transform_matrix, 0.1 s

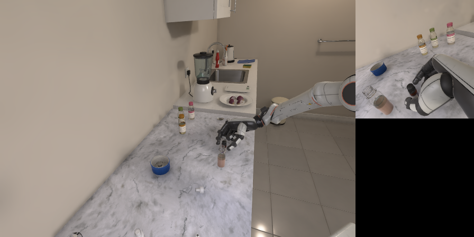R 654 88 45, -26 77 -59, 95 32 0, 25, tips 22 34 177, 21 99 178, 9 62 105, -14 57 94, -31 55 85. Camera 72 555 612, 81 -32 -49, -40 -92 -7
matrix: -0.189 0.948 -0.256 0.654 0.555 0.318 0.769 0.088 0.810 0.003 -0.586 0.045; gripper: 0.025; thumb: 0.022 0.034 0.177; index: 0.021 0.099 0.178; middle: 0.009 0.062 0.105; ring: -0.014 0.057 0.094; little: -0.031 0.055 0.085

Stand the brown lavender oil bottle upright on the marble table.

matrix: -0.189 0.948 -0.256 0.655 0.555 0.318 0.769 0.088 0.810 0.003 -0.586 0.045; gripper: 0.017; thumb: 0.022 0.040 0.177; index: 0.021 0.094 0.178; ring: -0.014 0.057 0.093; little: -0.030 0.055 0.085
